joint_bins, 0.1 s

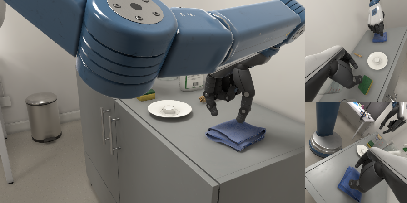R joints 38 53 -38 84 94 -93 -90, 651 -429 88, 2 -6 -100, -31 95 -6, 35, tips 21 28 176, 21 106 178, 8 62 104, -14 58 92, -30 55 81. L joints 69 31 -83 125 40 -79 62, 584 -51 208, 1 0 -100, -85 52 0, 18, tips 21 -39 177, 22 -93 178, 9 -62 106, -14 -57 94, -30 -55 84. Torso joints 486. Camera 133 -970 412, 44 82 -37, 88 -47 0

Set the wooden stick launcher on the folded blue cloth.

128 128 128 128 128 128 128 70 128 128 128 128 128 128 128 128 130 128 128 128 128 128 129 128 128 128 128 128 128 128 34 128 128 128 128 128 128 128 128 128 128 128 128 128 128 128 128
